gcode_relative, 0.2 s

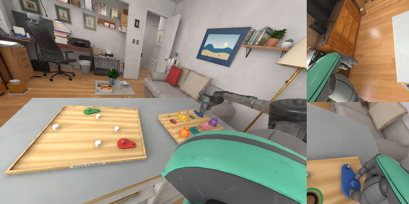R 188 -854 60, 0 -1 -100, 36 -93 1, 12, tips 15 28 124, 15 66 125, 7 44 69, -10 41 61, -21 40 56. L 447 220 385, 0 0 -100, -100 0 0, 96, tips 15 12 123, 21 -106 124, 4 -106 125, -13 -107 122, -28 -104 102. Base. Head -55 20. Camera 178 -77 415, 43 -77 -47, -79 -57 21

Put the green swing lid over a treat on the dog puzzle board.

T1 G91 G1 X10.3 Y3.1 Z15.3 A0.0 B0.0 C0.0 S12.2
T1 M100 (middle) -1.0 0.2 1.7
T1 M100 (ring) 0.0 0.3 1.2
T1 M100 (little) -0.5 0.0 1.0
